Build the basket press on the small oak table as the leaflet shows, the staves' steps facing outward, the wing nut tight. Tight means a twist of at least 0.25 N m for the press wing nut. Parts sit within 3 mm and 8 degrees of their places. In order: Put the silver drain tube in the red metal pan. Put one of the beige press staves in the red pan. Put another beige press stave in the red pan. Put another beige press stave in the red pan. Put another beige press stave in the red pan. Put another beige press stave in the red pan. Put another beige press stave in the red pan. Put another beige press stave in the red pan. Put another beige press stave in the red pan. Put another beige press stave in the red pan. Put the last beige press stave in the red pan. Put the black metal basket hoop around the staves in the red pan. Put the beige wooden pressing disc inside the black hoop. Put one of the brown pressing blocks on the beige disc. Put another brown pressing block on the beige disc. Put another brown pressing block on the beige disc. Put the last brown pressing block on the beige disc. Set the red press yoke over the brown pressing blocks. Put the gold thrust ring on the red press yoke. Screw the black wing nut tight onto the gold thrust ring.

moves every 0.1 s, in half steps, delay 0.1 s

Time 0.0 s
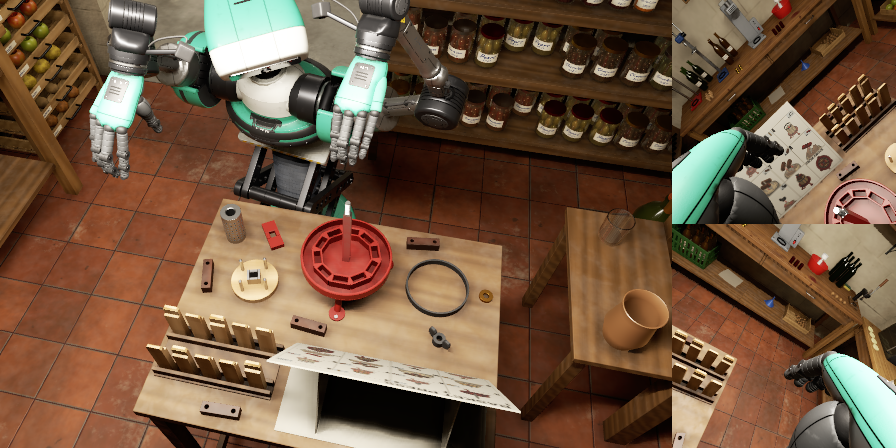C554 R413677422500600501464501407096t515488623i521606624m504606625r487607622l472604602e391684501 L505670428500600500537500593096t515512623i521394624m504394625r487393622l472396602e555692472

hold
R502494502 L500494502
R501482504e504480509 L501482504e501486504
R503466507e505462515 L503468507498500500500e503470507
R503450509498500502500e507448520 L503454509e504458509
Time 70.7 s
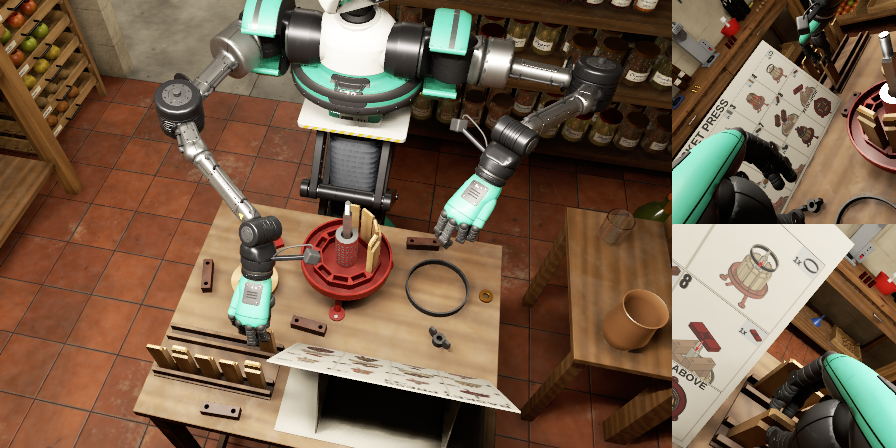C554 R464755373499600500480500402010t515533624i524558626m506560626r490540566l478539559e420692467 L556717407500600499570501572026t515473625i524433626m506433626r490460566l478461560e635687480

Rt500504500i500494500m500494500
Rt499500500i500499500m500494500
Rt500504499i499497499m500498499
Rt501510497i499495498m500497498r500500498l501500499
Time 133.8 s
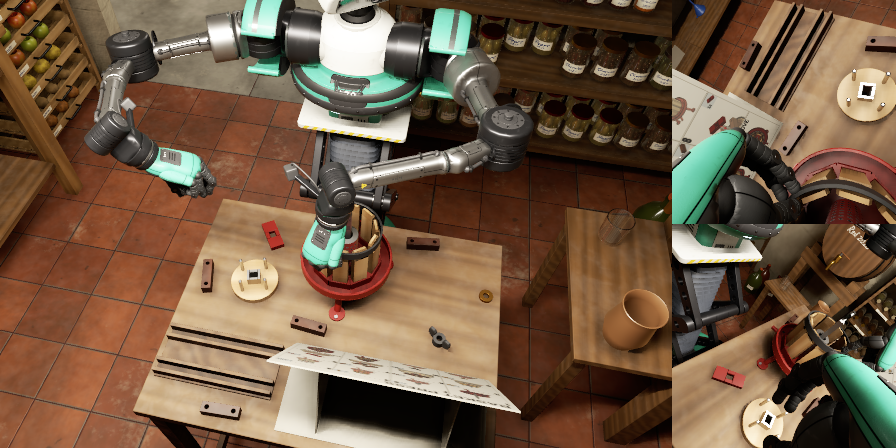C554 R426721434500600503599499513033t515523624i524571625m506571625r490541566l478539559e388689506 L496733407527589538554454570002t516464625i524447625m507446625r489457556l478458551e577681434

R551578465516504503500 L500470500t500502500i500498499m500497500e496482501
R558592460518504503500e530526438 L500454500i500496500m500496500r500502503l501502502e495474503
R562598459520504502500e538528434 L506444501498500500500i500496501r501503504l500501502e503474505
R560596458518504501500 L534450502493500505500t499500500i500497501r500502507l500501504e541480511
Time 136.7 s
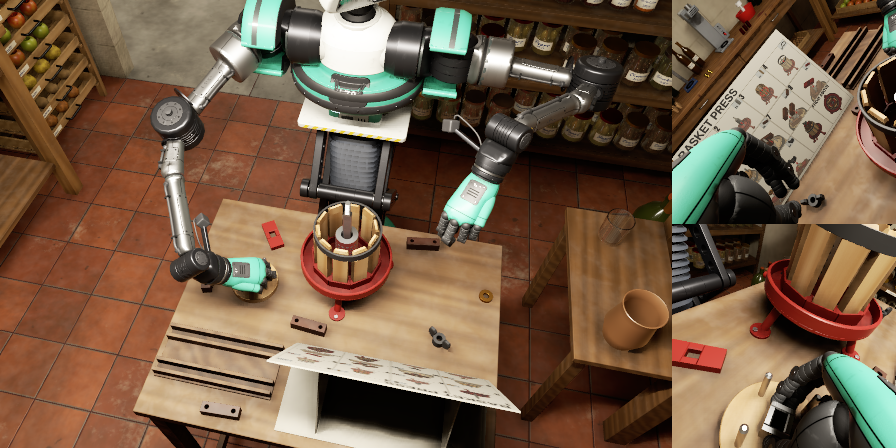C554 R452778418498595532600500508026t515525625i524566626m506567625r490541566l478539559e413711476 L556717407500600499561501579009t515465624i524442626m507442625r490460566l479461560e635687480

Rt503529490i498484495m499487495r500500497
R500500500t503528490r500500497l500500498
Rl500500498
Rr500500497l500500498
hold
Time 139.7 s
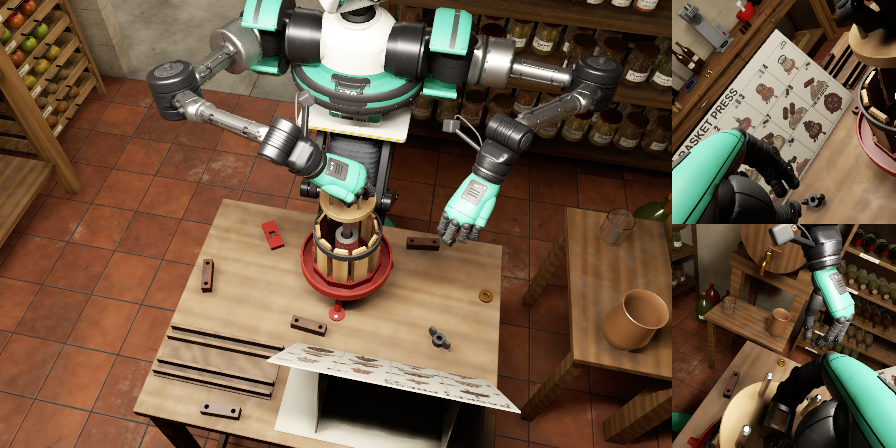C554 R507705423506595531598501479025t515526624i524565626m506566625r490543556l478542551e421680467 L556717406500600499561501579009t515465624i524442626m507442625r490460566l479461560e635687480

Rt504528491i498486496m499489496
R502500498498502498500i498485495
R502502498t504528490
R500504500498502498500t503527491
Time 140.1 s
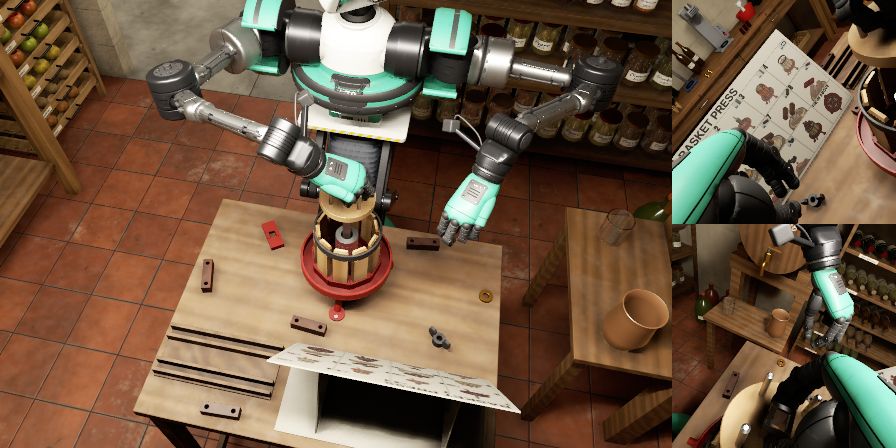C554 R507705423507595530598500478025t515526624i524566626m506566625r490543556l478542551e421680467 L556717407500600499561501579009t515465624i524442626m507442625r490460566l479461560e635687480

R500508500t503526491i498485495
R500510500
R500510500t503524492i498486496m500490496
R500508500
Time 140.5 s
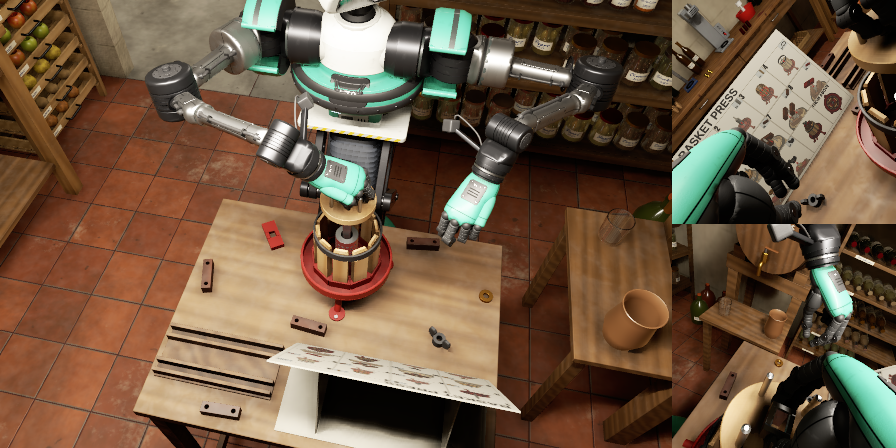C554 R507707422508595529597499477025t515526624i524566626m506566625r490543556l478542551e420681467 L556717407500600499561501579009t515465624i524442626m507442625r490460566l479461560e635687480

R500508502t503523493i499487496
R500510502
R500510500
R500510500
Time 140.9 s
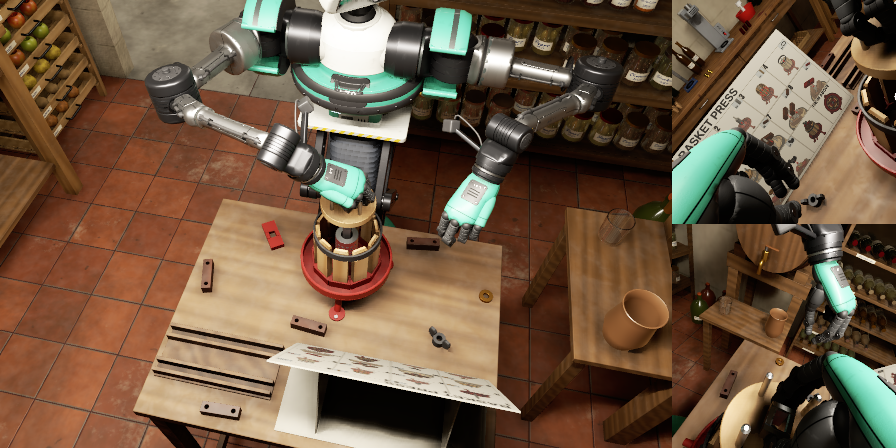C554 R507709422508595529597499477025t515526624i524566626m506566625r490543556l478542551e419683467 L556717407500600499561501579009t515465624i524442626m507442625r490460566l479461560e635687480

R500510500t503522493m500491496
R500510502i498488496
R500508500
R500508500t503523493
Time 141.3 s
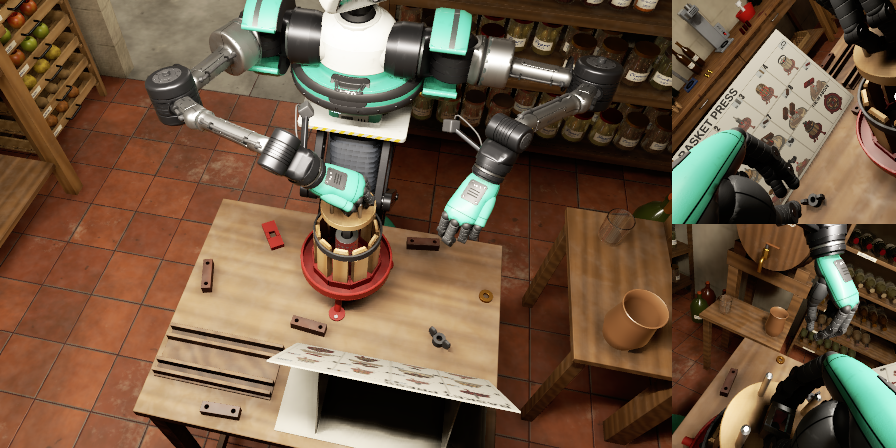C554 R507712422508595529597499478025t515526624i524565626m506566625r490543556l478542551e419684467 L556717407500600499561501579009t515465624i524442626m507442625r490460566l479461560e635687480

R500508500
R500510502t503525492i498486496m499489496
R500510502
R500510502
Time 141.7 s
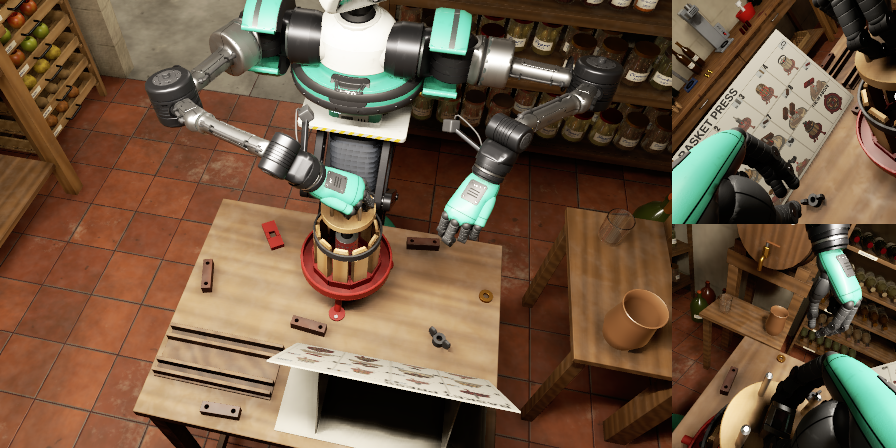C554 R507714422508595529597499478025t515526624i524565626m506566625r490543556l478542551e419685468 L556717407500600499561501579009t515465624i524442626m507442625r490460566l479461560e635687480

R500510500
R500510500
R500508500t503524493m500490496
hold
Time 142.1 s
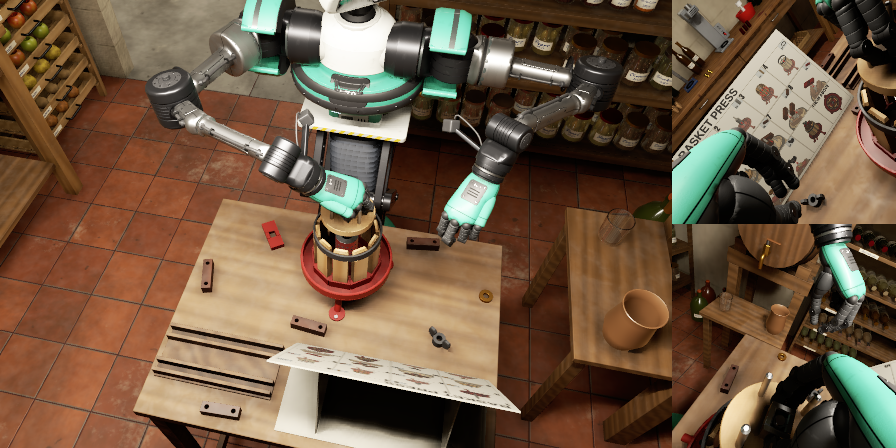C554 R507717422508595529597499478025t515526624i525565626m506566625r490543556l478542551e419686468 L556717407500600499561501579009t515465624i524442626m507442625r490460566l479461560e635687480

hold
hold
Rt503523493i498488496
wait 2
R502496502
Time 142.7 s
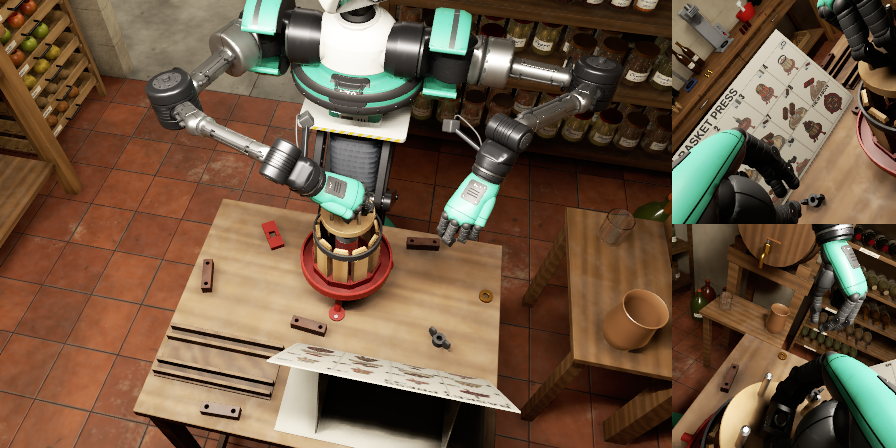C554 R507717422508595529597499478025t515526624i525565626m506566625r490543556l478542551e419687468 L556717407500600499561501579009t515465624i524442626m507442625r490460566l479461560e635687480

hold
hold
hold
R500516500e498500502
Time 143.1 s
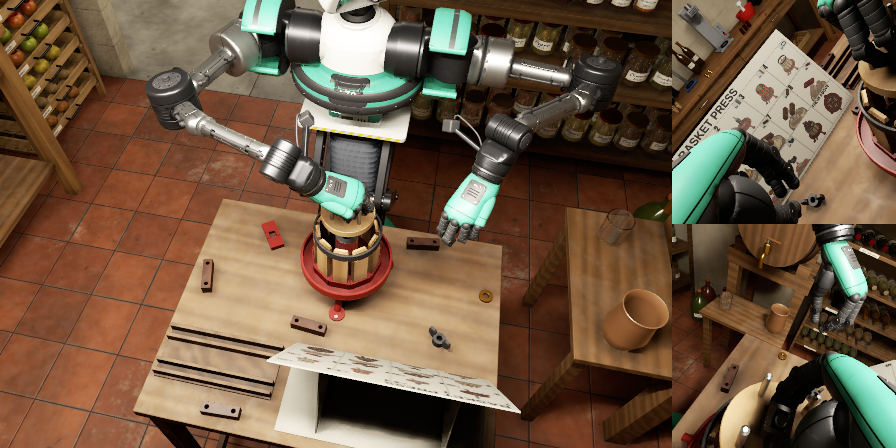C554 R507717423508595529597499477025t515526624i524565626m506566625r490543556l478542551e419687468 L556717407500600499561501579009t515465624i524442626m507442625r490460566l479461560e635687480

R500536500500502500500
R500546500t504524492m499491497
R500546500
R500542500
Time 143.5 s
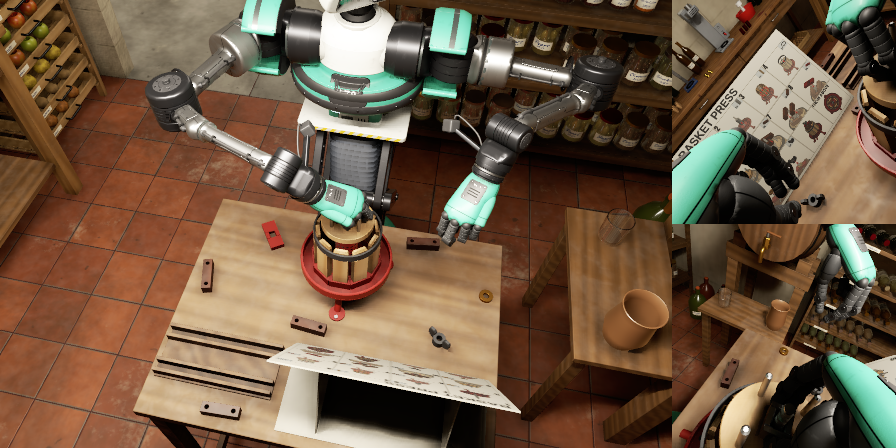C554 R507724423508595529597499477025t515526624i525565626m506566625r490543556l478542551e418688468 L556717407500600499561501579009t515465624i524442626m507442625r490460566l479461560e635687480

R502536500
R502528500t503524492i497486496m500490496
R502522500
R502516500
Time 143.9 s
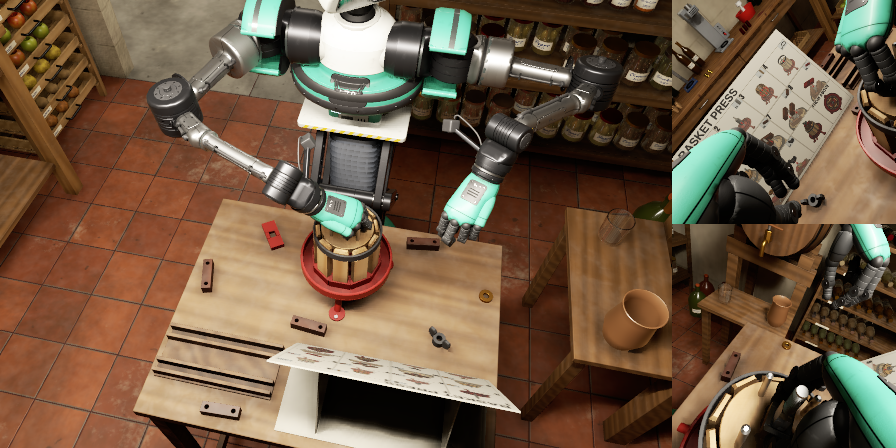C554 R507732423508595529597499477025t515526624i524565626m506566625r490543556l478542551e418692468 L556717407500600499561501579009t515465624i524442626m507442625r490460566l479461560e635687480

R502512500
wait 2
Rt502520494i499490497m500493497
Rt501507499i500496499m500497499
Rt500499500i500501500m500501500
R500498500t500499500
R499484496t500499500i499502500m500502500
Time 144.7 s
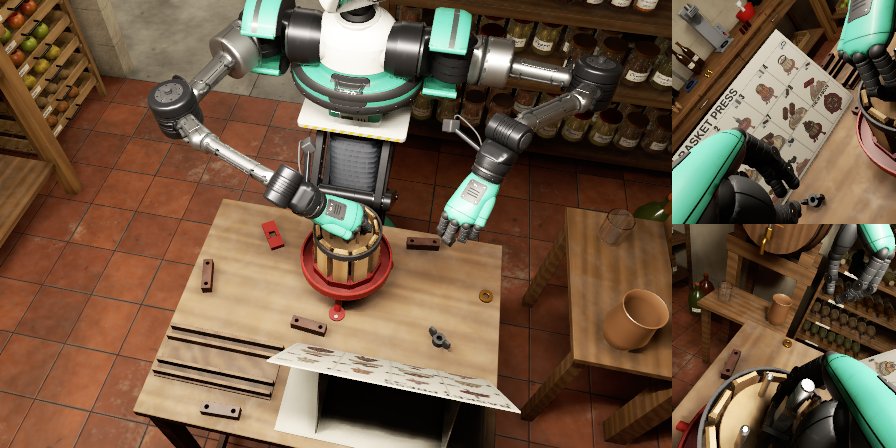C554 R507734423508595529597499477027t515524625i524565626m506566625r490543556l478542551e418694468 L556717407500600499561501579009t515465624i524442626m507442625r490460566l479461560e635687480

R497470493t500499500i500503500m500503500e505480495
R497462493t500495500i500507500m500506500r500499501l500499501
R499466496t500494500i500508500m500507500r500499502
R500476498t500496500r500498506l501498505
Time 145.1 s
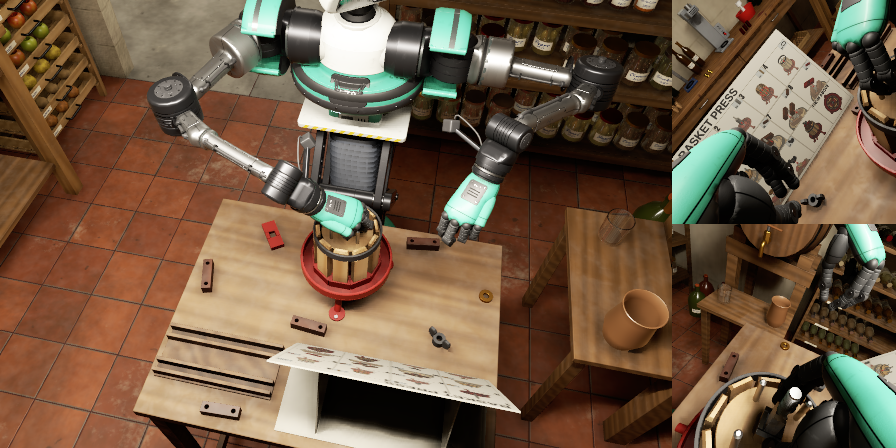C554 R507729421508595529597499477033t515522625i523569626m506570625r490543556l478541551e418691468 L556717407500600499561501579009t515465624i524442626m507442625r490460566l479461560e635687480

Rt500499500m500503500r500499504l501499504
Rl501498504
Rr500498503l500499504
Rr500498503
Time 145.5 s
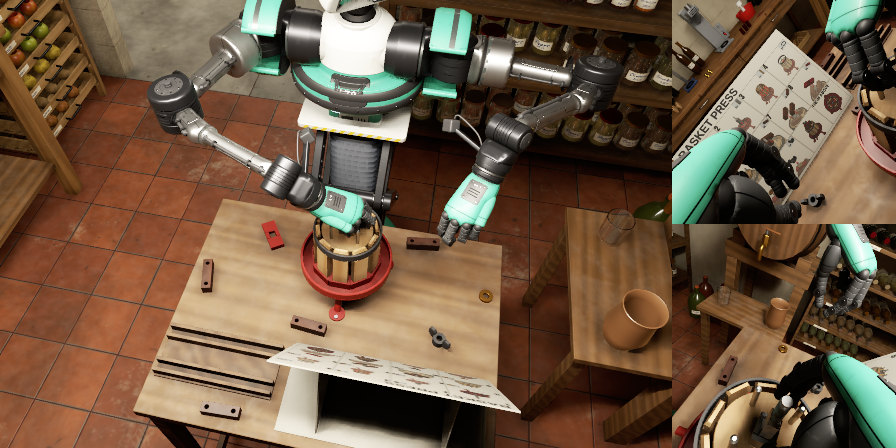C554 R507726421508595529597499477042t515518625i523575626m506575625r490541561l479539556e418690468 L556717407500600499561501579009t515465624i524442626m507442625r490460566l479461560e635687480

R500500502r500499503
R496502489498500502500t500495500i500505500m500505500l501501501
R490504468496502501500t500490500i500510500m500511500r500501501
R482516440491502503500t500485500i500515500m500516500r500501501
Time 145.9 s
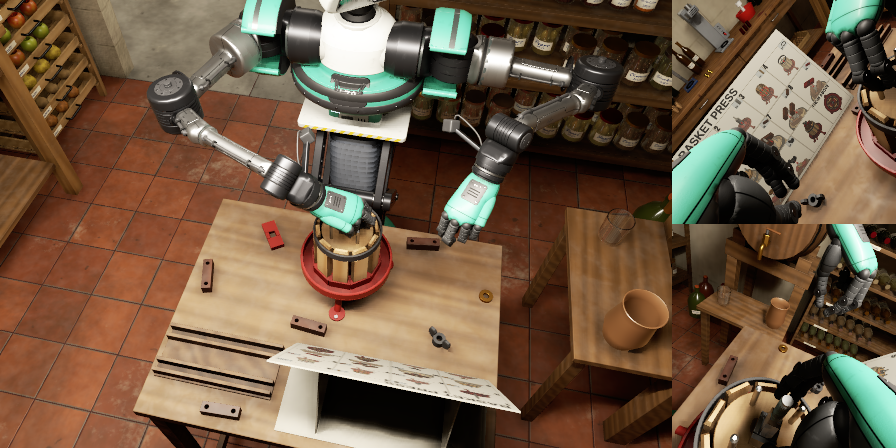C554 R506726420508595529597499477044t515517625i523576626m506576625r490539564l478539559e419690468 L556717407500600499561501579009t515465624i524442626m507442625r490460566l479461560e635687480

R475536412487504504500t500482500i500517500m500519500r500501501e532506481
R467560402483504505500t500483500i500518499m500519500r500500501e531514483
R459582415479504506500t500486499i500510500r500500501e520528489
R451602436479504506500i500505500e504538501
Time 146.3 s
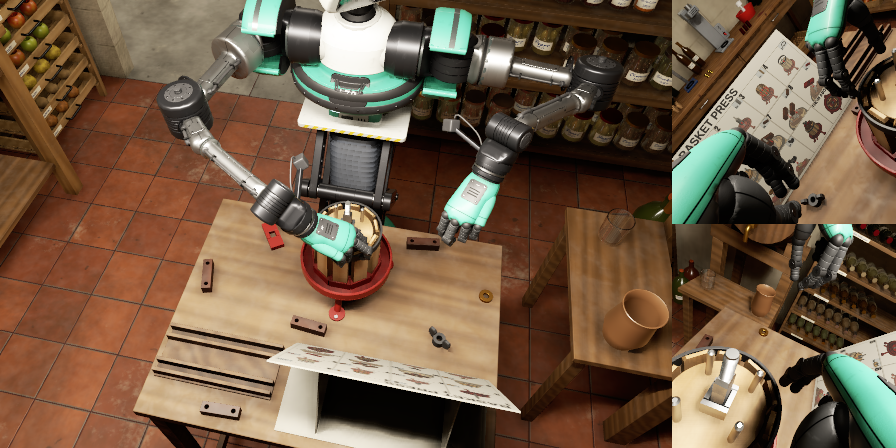C554 R502733404506598521597500475086t515497625i523597626m507598626r490540565l479539559e424692464 L556717407500600499561501579009t515465624i524442626m507442625r490460566l479461560e635687480

R445612453480504507500i500502500
R446618464480504507500
R450618471483504505500
R462602477487504504500
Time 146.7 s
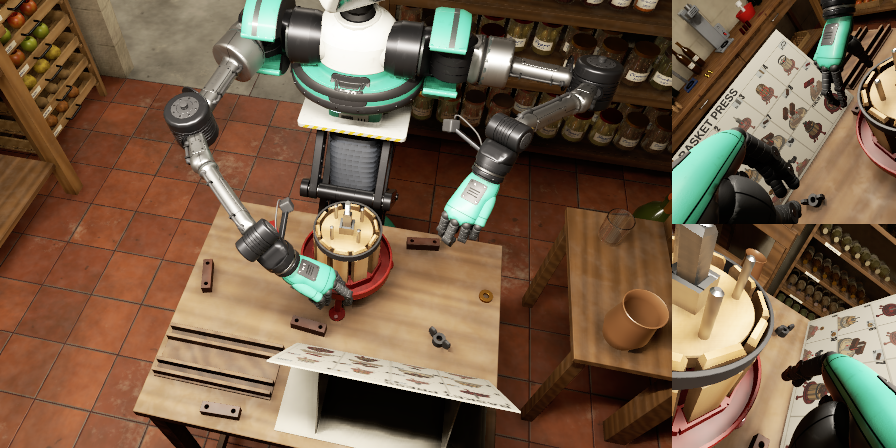C554 R491756393502600508596500472096t515490624i524603625m507605625r490540566l479539559e425701465 L556717407500600499561501579009t515465624i524442626m507442625r490460566l479461560e635686480

R476576486491502504500e503528505
R489544494e504512501
R496518499
hold
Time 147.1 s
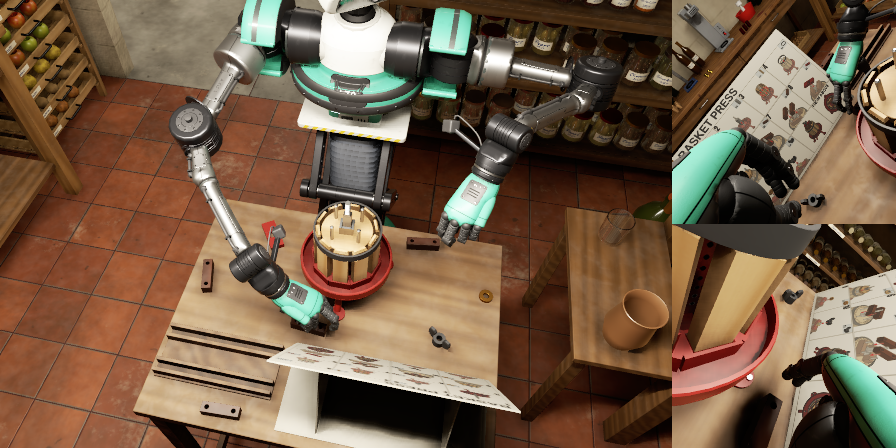C554 R485773389499600501596501471096t515489623i524604625m507605625r490540566l479539559e426708466 L556717407500600499561501579009t515465624i524442626m507442625r490460566l479461560e635687480

hold
hold
R500514500t500509501i500493500m500495500
R502530498t500514501i500488500m500489500
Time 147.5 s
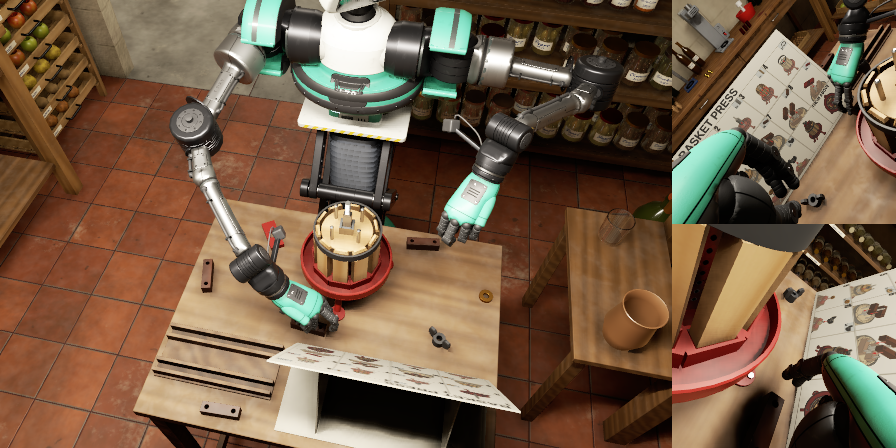C554 R485773389499600501596501471096t515489623i524604625m507605625r490540566l479539559e426708466 L556717407500600499561501579009t515465624i524442626m507442625r490460566l479461560e635687480

R502538500t500514500i500488500m500488500
R502532500498500498500t500505500i500495500m500488500
R500518500i500495500m500495500
Rt500507500i500497500m500499500
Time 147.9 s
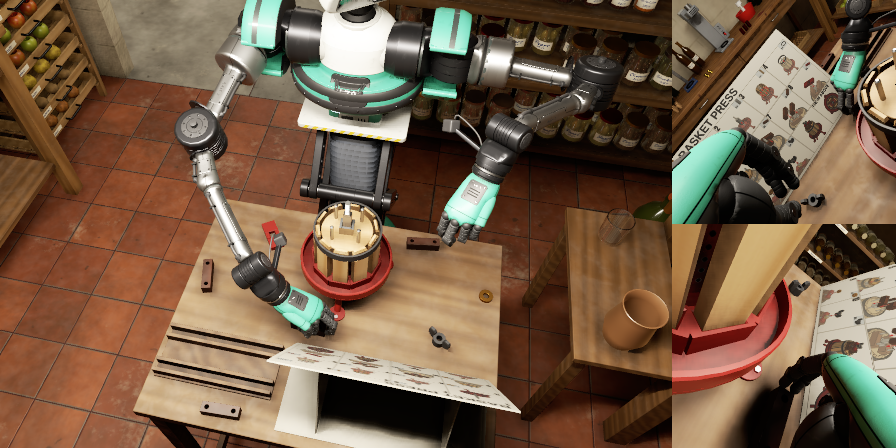C554 R485780389500600501596500471077t515501624i524592625m507593625r490540566l479539559e428711467 L556717407500600499561501579009t515465624i524442626m507442625r490460566l479461560e635687480

Rt500516501i500495501m500498500r500501498l500500499
Rt500523500i500493501m500495500r500500497l500500497
Rt501523500i499489501m500492500
Rt501521499m499490499r500500497
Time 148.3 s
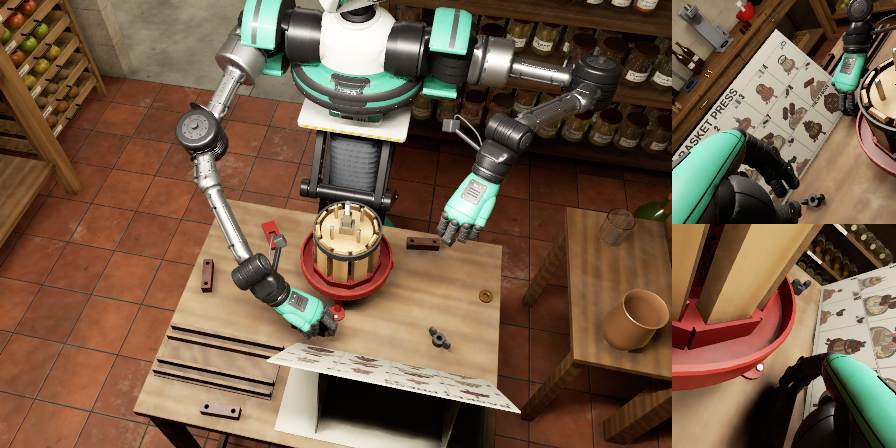C554 R485781389500600500596500471075t515503624i524593625m507593625r490540564l479539558e428712467 L556717407500600499561501579009t515465624i524442626m507442625r490460566l479461560e635687480

Ri499488500r500500497l501501498
Rl501501498
Rr500500497l501501498
Rl500500498
hold
R500490500502502502500r500501498l500500498
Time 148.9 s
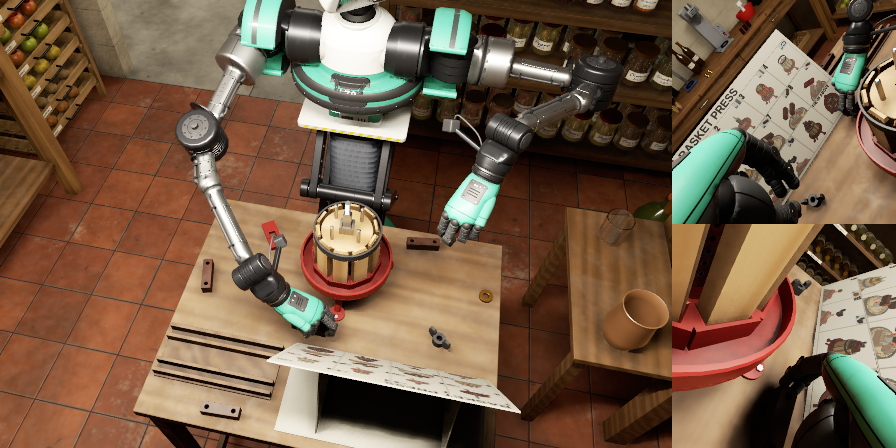C554 R485781389500600500596500471075t515503624i523592625m506593625r490540559l479540554e428712467 L556717407500600499561501579009t515465624i524442626m507442625r490460566l479461560e635687480

R500478502
R501456504
R507436507500498500500m500491500r499501498l500501499
R514408513e476454500
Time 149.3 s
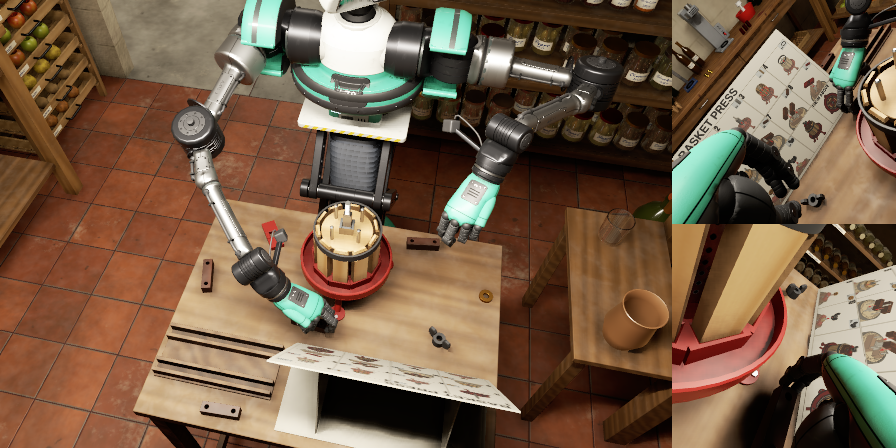C554 R486775390499600501595501470075t515503624i523592625m506593625r491541558l479540552e426710467 L556717407500600499561501579009t515465624i524442626m507442625r490460566l479461560e635687480

R521390518500496500500e476444500
R526382523t502521500r500502499l500501499e480442500
R530382526502496500500e488448500
R531382530502496500500e490446500
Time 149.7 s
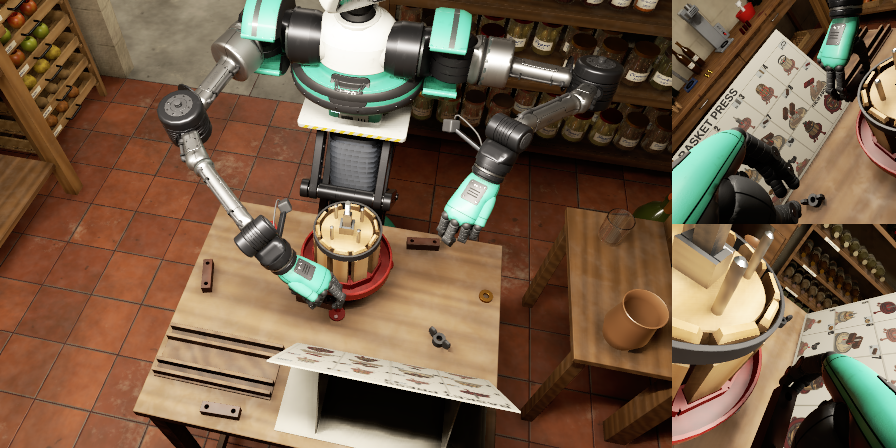C554 R490752393499600500596501472075t515503624i523592625m506593625r490543556l478542551e421699467 L556717407500600499561501579009t515465624i524442626m507442625r490460566l479461560e635687480

R532386534502496498500e492448501
R535390543500496498500e491448504
R537396553500494500500
R541414566500494500500
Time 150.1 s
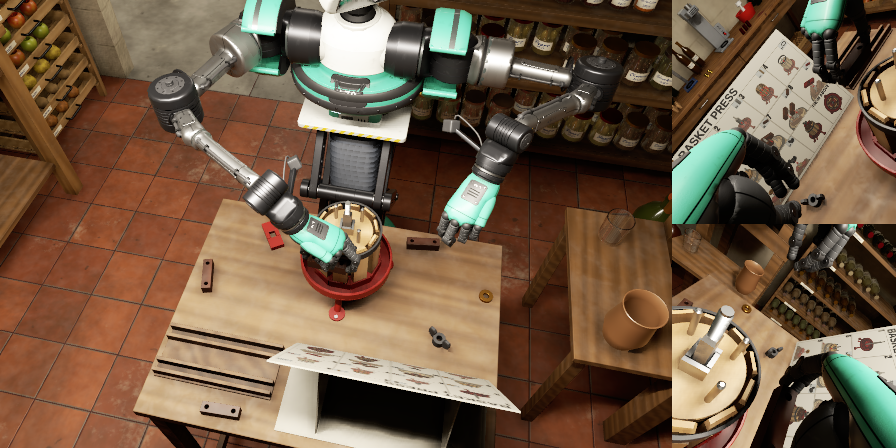C554 R497729401500600500597501475075t515503625i523592625m506593625r490543556l478542551e419688467 L556717406500600499561501579009t515465624i524442626m507442625r490460566l479461560e635687480

R541440575502496500500
R532474561
R521500542502498500500
R511508520
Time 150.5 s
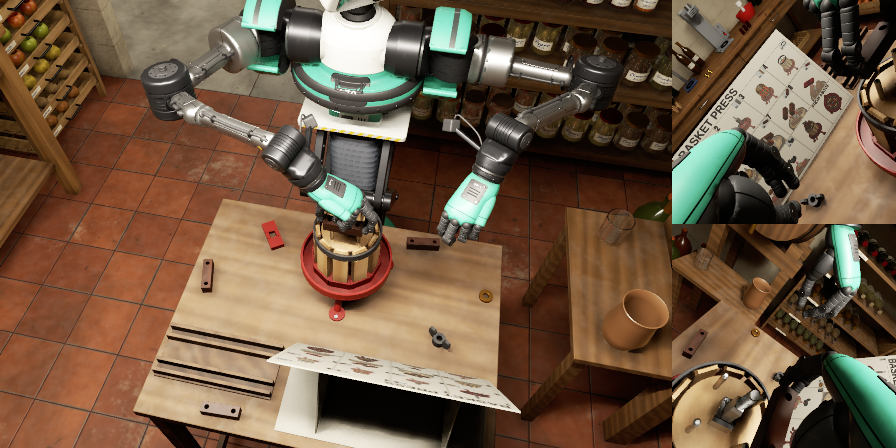C554 R504718414499600501597501477075t515503625i523592625m506593625r490543556l478542551e417682469 L556717407500600499561501579009t515465624i524442626m507442625r490460566l479461560e635686480

Re500496500
R500502500
hold
R500500502500498498500
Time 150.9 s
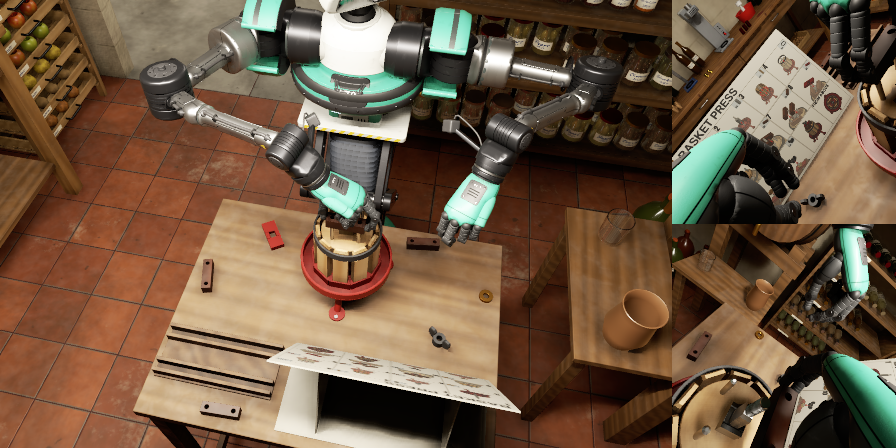C554 R505720416499600501597501478075t515503625i523592625m506593625r490543556l478542551e416682470 L556717407500600499561501579009t515465624i524442626m507442625r490460566l479461560e635687480

R498502502
R496506501500498498500
R498508502
R500510502500498500500
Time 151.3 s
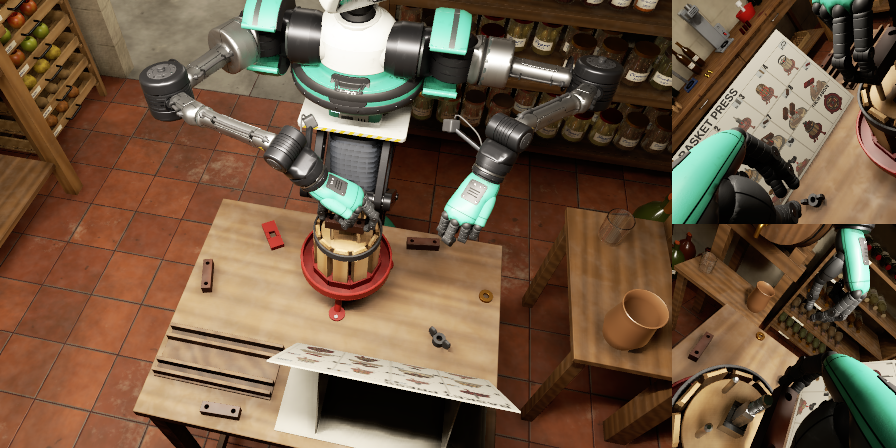C554 R505720416500600501598500479075t515503625i523592625m506593625r490543556l478542551e416683470 L556717407500600499561501579009t515465624i524442626m507442625r490460566l479461560e635687480

R500510500
R500510500
R500512500
R500512500
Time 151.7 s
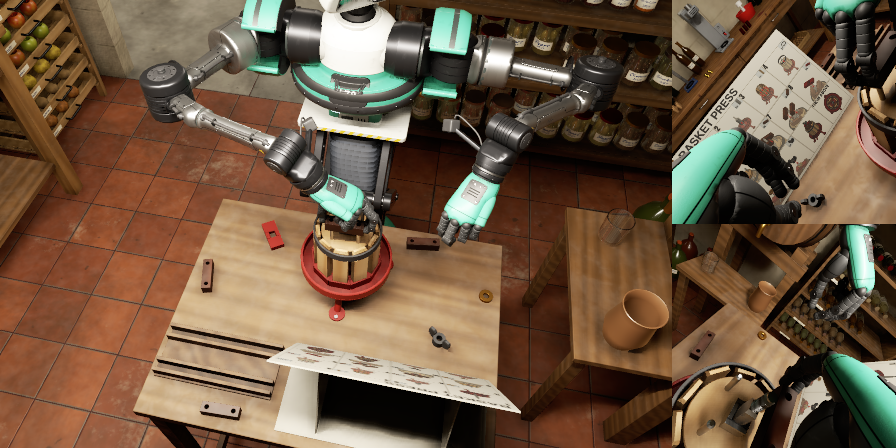C554 R505722416500600501598500480075t515503625i524592625m506593625r490543556l478542551e416684470 L556717407500600499561501579009t515465624i524442626m507442625r490460566l479461560e635687480

R500506500
Rt500521499
hold
hold
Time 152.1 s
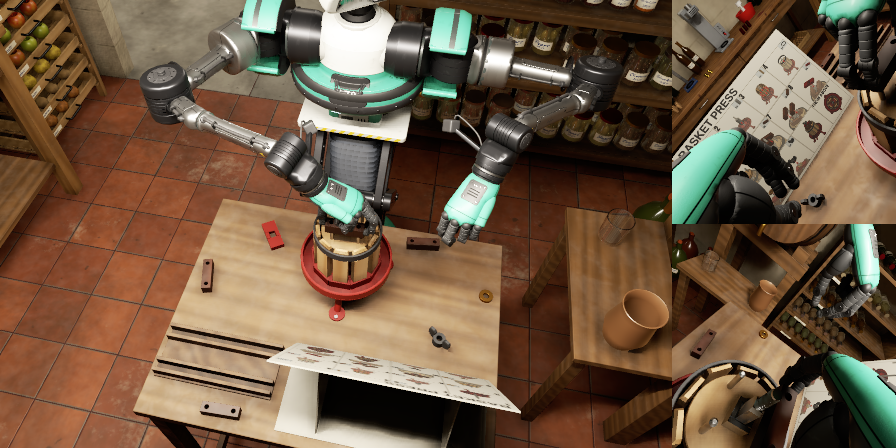C554 R505724416500600501598500480075t515503624i524592625m506593625r490543556l478542551e415685470 L556717407500600499561501579009t515465624i524442626m507442625r490460566l479461560e635687480

R500518500
R500536500
R500538500
R498526500
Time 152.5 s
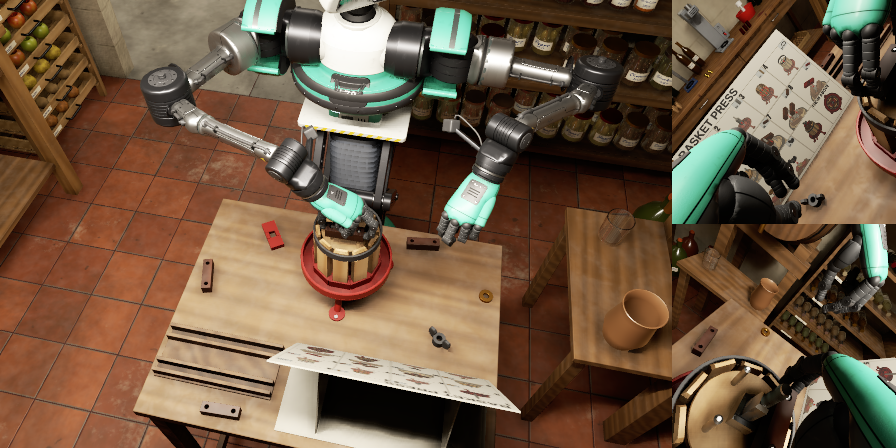C554 R505729416500600501598500480075t515503624i524592625m506593625r490543556l478542551e415687470 L556717407500600499561501579009t515465624i524442626m507442625r490460566l479461560e635687480

R500518500e498500502
R500514500
hold
R500502500
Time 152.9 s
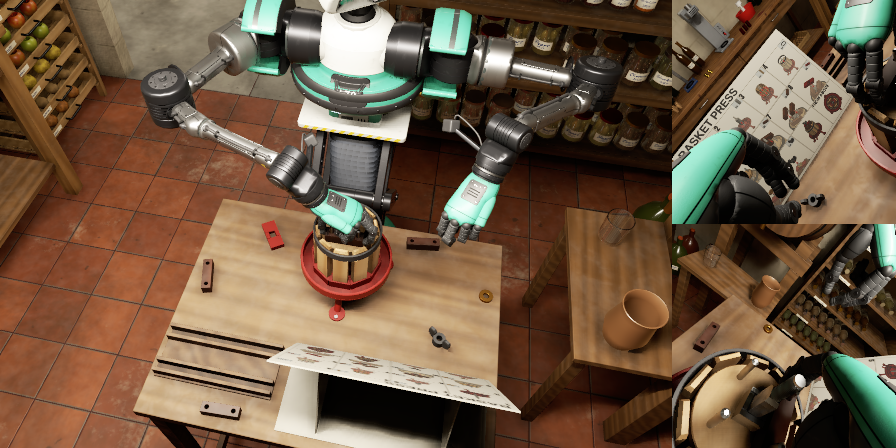C554 R505732416500600501598500480075t515503624i524592625m506593625r490543556l478542551e415688470 L556717407500600499561501579009t515465624i524442626m507442625r490460566l479461560e635687480

hold
hold
R500500500t501515500i499491501m500493500
R500498500t500505500i500497500m500498500
Rt500499500i500501500m500501500
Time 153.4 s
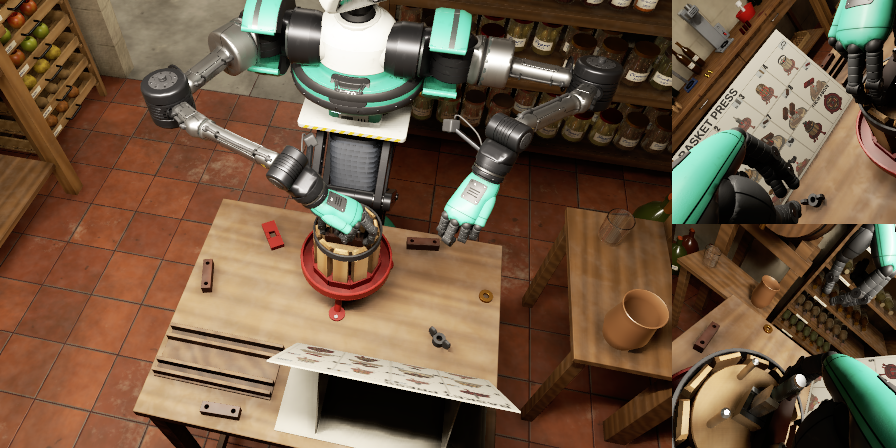C554 R505732416500600501598500480075t515502624i523592625m506593625r490543556l478542551e415688470 L556717407500600499561501579009t515465624i524442626m507442625r490460566l479461560e635687480

R500496500t500499500i500501500m500501500
R500484500t500499500i500502500m500502500
R496466499t500498500i500502500m500503500
R483446493500498500500t500494500i500505500m500506500r500499501l500499501
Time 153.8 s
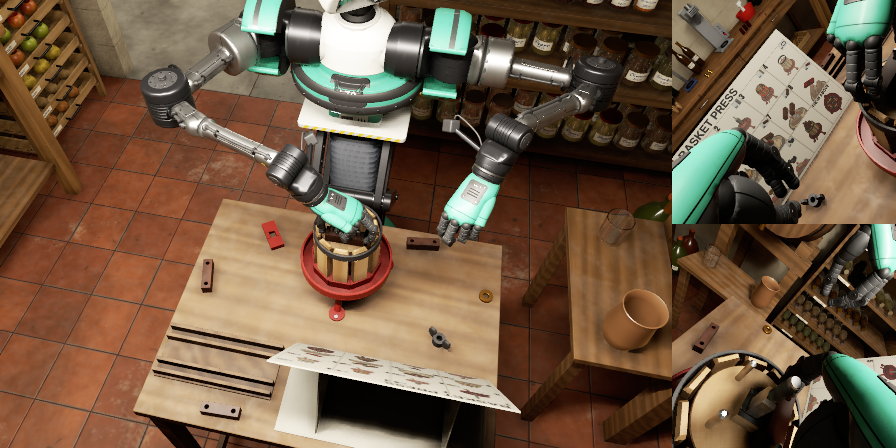C554 R505730416500600501598500480079t515500624i524594625m506595625r490543556l478542551e415687470 L556717407500600499561501579009t515465624i524442626m507442625r490460566l479461560e635687480

R464440483500494500500i500505500r500499502l501497503
R431470475500490500500m500502500r500498506l501498505
R401510474500490500500r500499504l500499503e467512526
R386542479500490500500r500497504l500501504e459524533
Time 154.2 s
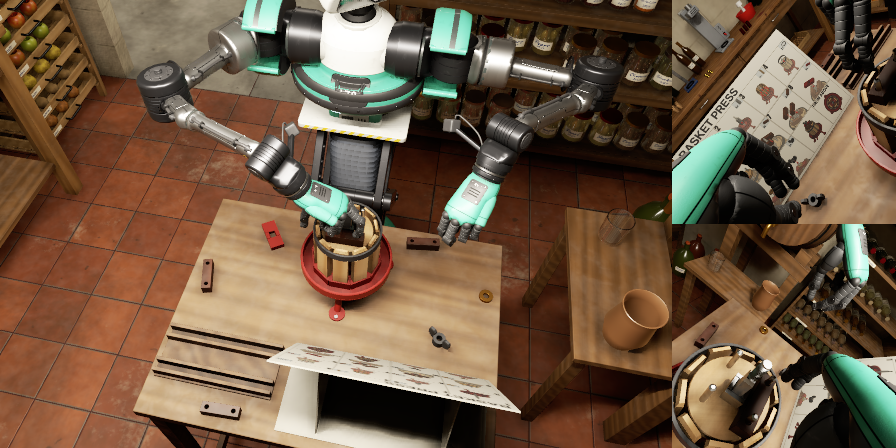C554 R495722412500600501599500485090t515494624i524600625m506600625r490541560l479540554e413685471 L556717407499600499561501579009t515465624i524442626m507442625r490460566l479461560e635687480

R386556487500490500500r500498504l500499504e461528536
R391564496502490502500l501499504
R394564503500490502500
R395570507500490502500r500501501
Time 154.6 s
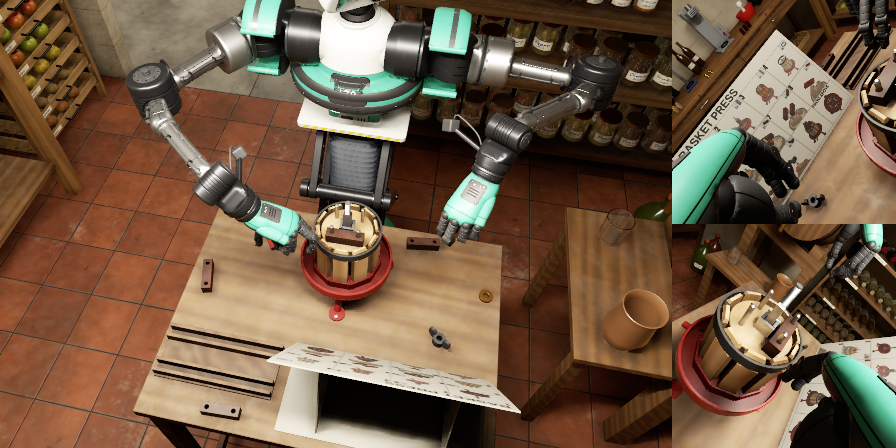C554 R471734410500600501600500492090t515494624i524600625m506599625r490539564l479539559e405691479 L556717407500600499561501579009t515465624i524442626m507442625r490460566l479461560e635686480

R395570509500492500500r500501501
R398572512500492500500r500501501e475522534
R400574514500490500500e480518529
R400576514502490502500r500500501
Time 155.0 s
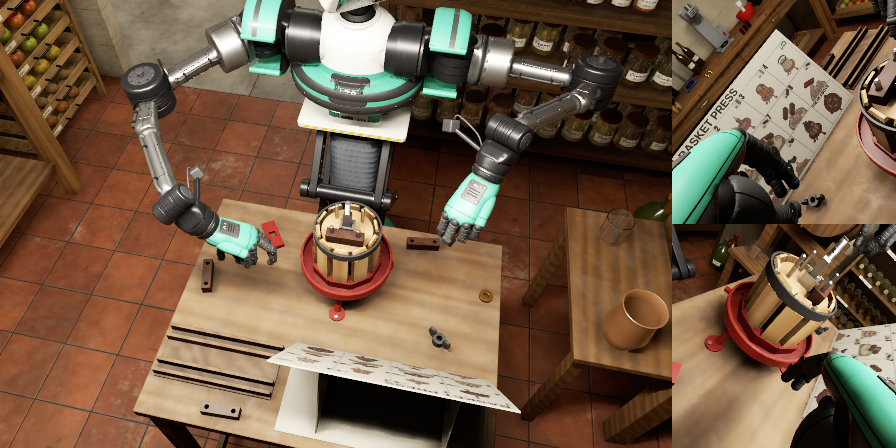C554 R450749412500600500600500498090t515494624i524600625m506599625r490540565l479539559e399697487 L556717407500600499561501579009t515465624i524442626m507442625r490460566l479461560e635687480

R402576513502492502500
R410576512500494502500
R419574512500494500500
R444562508500494500500
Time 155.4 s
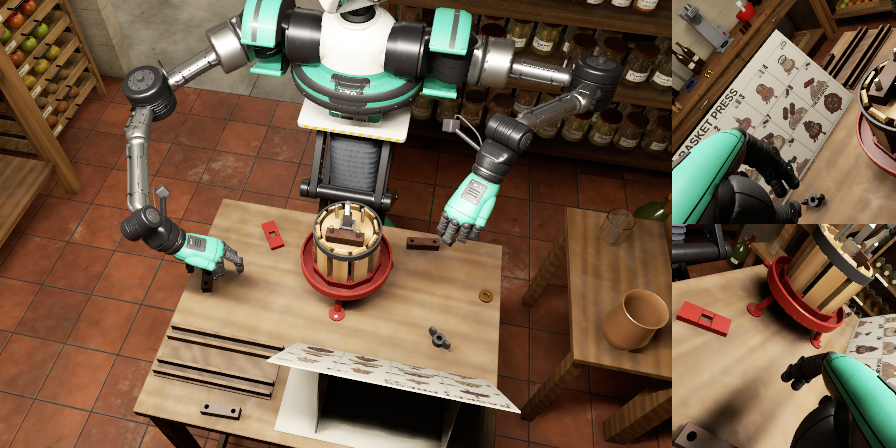C554 R430765415500600501600500504090t515494624i524600625m506599625r490540566l479539559e397702491 L556717407500600499561501579009t515465624i524442626m507442625r490460566l479461560e635687480

R471546505
R489524502
hold
hold
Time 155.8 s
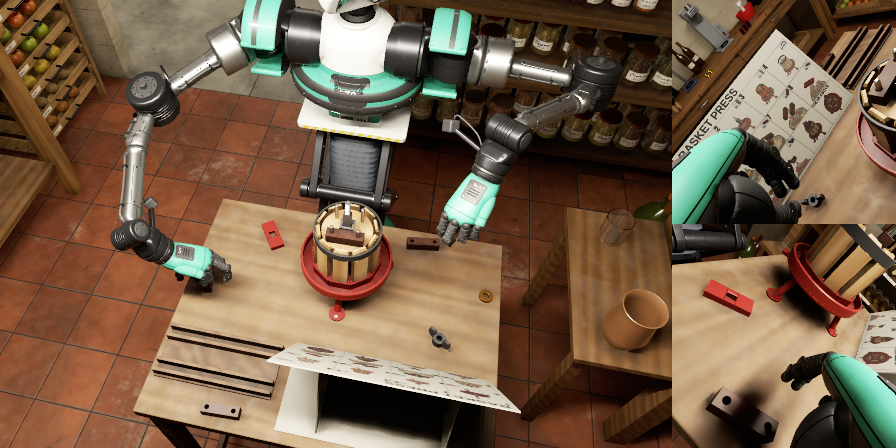C554 R424773416500600501600500506090t515494624i524600625m506599625r490540566l479539559e398706491 L556717407500600499561501579009t515465624i524442626m507442625r490460566l479461560e635687480

hold
R500502498t500504501i500496501m500498500
R500504498t500510501i500490501m500492500
R502504498500498500500t500512500i500487500m500488500
R502504498t500510500i500490500m500488500
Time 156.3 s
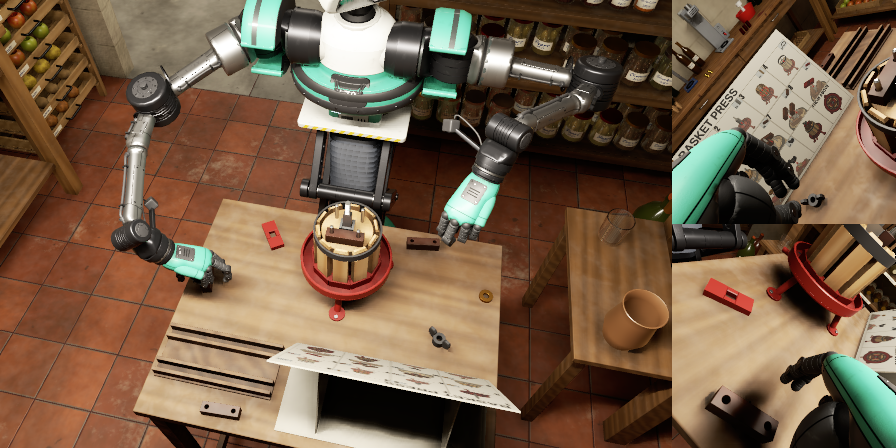C554 R424774415500600501600500506083t515498625i524596626m506597625r490540566l479539559e398706490 L556717407500600499561501579009t515465624i524442626m507442625r490460566l479461560e635687480

Rt500508500i500490500m500488500
Rt500510500i500488500m500488500
Rt500509500m500495500
Rt500508500i500496500m500495500
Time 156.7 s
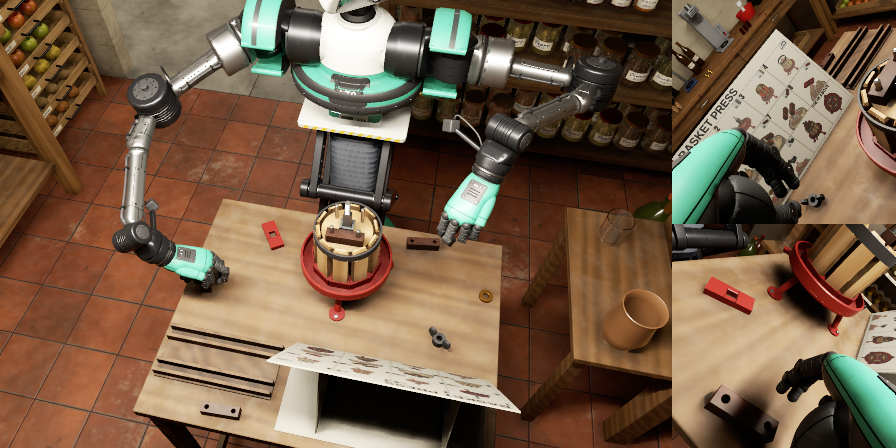C554 R424774415500600501600500507056t515510625i524581626m506581626r490540566l479539559e399707490 L556717407500600499561501579009t515465624i524442626m507442625r490460566l479461560e635687480

Rt500499500i500499500
Rt500499500i500498500m500498500
R500510500t500504500i500492500m500494500
R500524502t500511500i500487500m500489500e503500494
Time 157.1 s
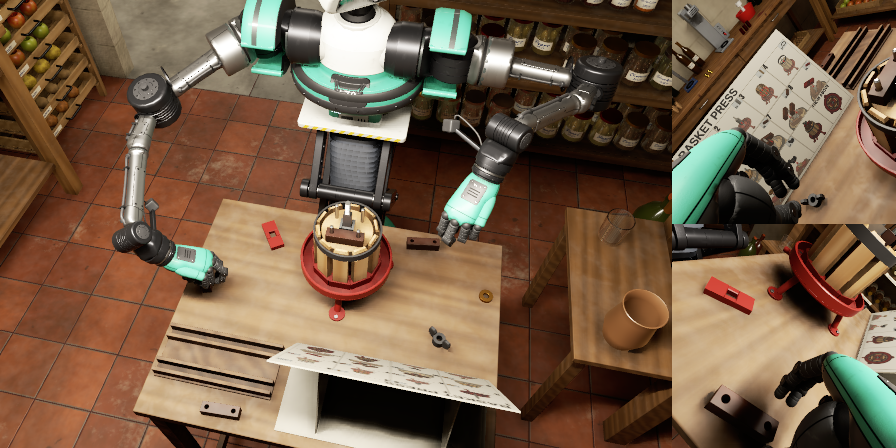C554 R424774415500600501600500507046t515515625i524576626m506576626r490540566l479539559e399707490 L556717407500600499561501579009t515465624i524442626m507442625r490460566l479461560e635687480

R500530502t500513500i500487500m500487500e505504495
R500526500t500513500i500493500m500487500
R502520500t500511499i500494499m500494499
R500508500t500502499i500498499m500499499
